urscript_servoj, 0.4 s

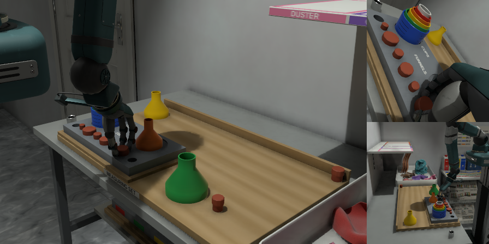R joints -26 63 133 -52 -2, 391 175 67, 0 -2 -100, 89 45 0, 26, tips 16 26 124, 21 66 125, 4 68 125. Torso joints 842. Base. Camera -62 -587 477, 61 71 -37, 76 -65 1
servoj([-0.4469, 1.0937, 2.3135, -0.9077, -0.0280])
rq_move(185)
set_thumb([0.016, 0.026, 0.124])
set_index([0.021, 0.066, 0.125])
set_middle([0.004, 0.068, 0.125])
set_torso([0.842])
set_base([0.000, 0.000, 0.0000])

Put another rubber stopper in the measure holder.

servoj([-0.4459, 1.0942, 2.3130, -0.9079, -0.0286])
rq_move(188)
set_thumb([0.016, 0.025, 0.124])
set_index([0.021, 0.067, 0.125])
set_middle([0.004, 0.069, 0.125])
